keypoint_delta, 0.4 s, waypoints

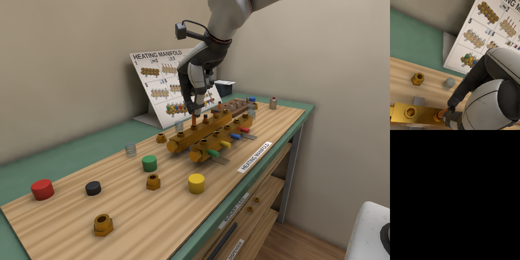R -7 195 588, 0 100 0, -50 0 87, 0, tips 21 51 176, 23 79 178, 9 64 90, -14 60 80, -31 60 72. Base. Camera 321, -1 41 91, 100 2 0

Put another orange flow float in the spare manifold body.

R500509500499500500499500500t503514496i502487496m500500500r499501499l501499501
